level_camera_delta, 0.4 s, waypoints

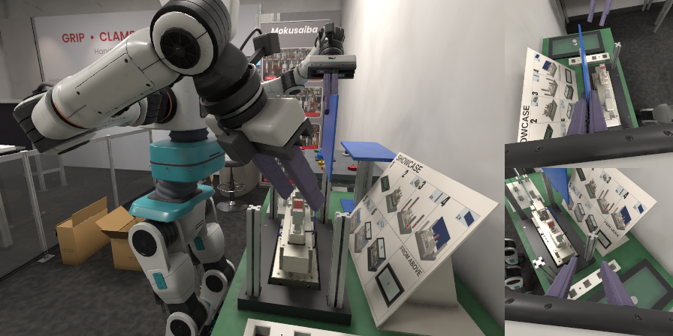R 72 140 382, 49 77 41, 64 0 -77, 48. L 205 27 728, -12 79 -60, -98 0 19, 4. Base. Camera 1223, 0 25 97, 100 0 0

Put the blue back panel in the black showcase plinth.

R498499499499498500500 L491511395499500499496 B500500500
